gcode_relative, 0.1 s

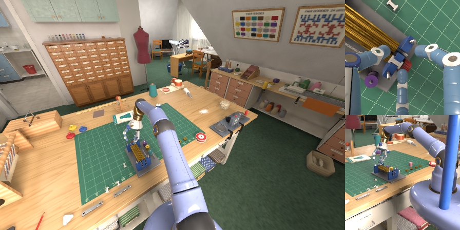R 656 32 110, -17 46 -87, 97 22 -7, 44, tips 0 -30 147, 26 15 146, -26 15 146. Camera 14 105 750, 68 -42 -60, -52 -85 0

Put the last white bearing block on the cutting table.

G91 G1 X0.6 Y0.0 Z-1.6 A0.0 B0.0 C0.0 S43.9
